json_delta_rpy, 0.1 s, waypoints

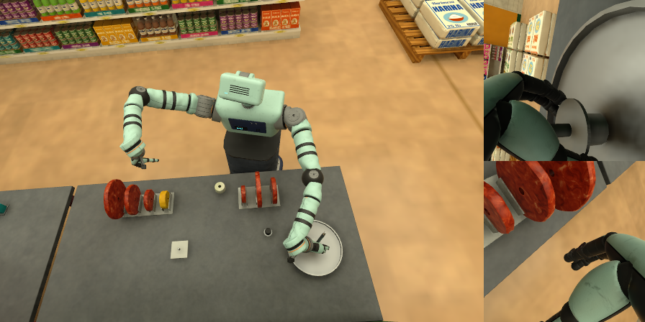R 456 -396 1065, -36 31 -88, 20 -90 -39, 81, tips 13 -10 103, 18 89 104, 3 89 105. L 623 396 851, -42 4 -91, -8 -100 0, 55, tips 13 -5 105, 20 -71 105, 6 -74 105. Base. Camera 935 207 2051, -49 -16 -86, -21 98 -6

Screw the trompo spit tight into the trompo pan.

{"right": {"position": {"x": 0.1, "y": -0.3, "z": -0.1}, "thumb": {"thumb_x": -0.1, "thumb_y": 0.1, "thumb_z": 0.0}}, "left": {"position": {"x": 0.5, "y": -0.5, "z": -0.1}, "rotation": {"roll": 0.2, "pitch": 0.0, "yaw": -0.4}, "grip": 0.43, "thumb": {"thumb_x": 0.3, "thumb_y": -13.5, "thumb_z": -1.0}, "index": {"index_x": -0.9, "index_y": 6.5, "index_z": 0.0}, "middle": {"middle_x": -0.6, "middle_y": 8.0, "middle_z": -1.2}}, "base": {"forward": -0.3, "left": 0.8, "turn_left": 0.0}}
